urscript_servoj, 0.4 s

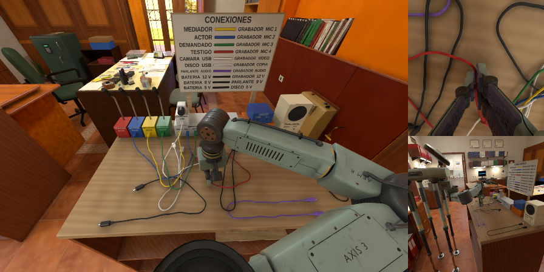R joints 75 99 -75 138 106 -92 55, 543 -23 36, 4 0 -100, -17 99 0, 1. Torso joints 616. Base. Head 0 41. Camera 240 0 504, 75 0 -66, 0 -100 0
servoj([1.3149, 1.7288, -1.3033, 2.4123, 1.8413, -1.6082, 0.9566])
rq_move(252)
set_torso([0.616])
set_base([0.000, 0.000, 0.0000])
set_head([0.0009, 0.7191])

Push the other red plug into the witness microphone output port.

servoj([1.3175, 1.7672, -1.2192, 2.3728, 1.9464, -1.6555, 0.9441])
rq_move(255)
set_torso([0.619])
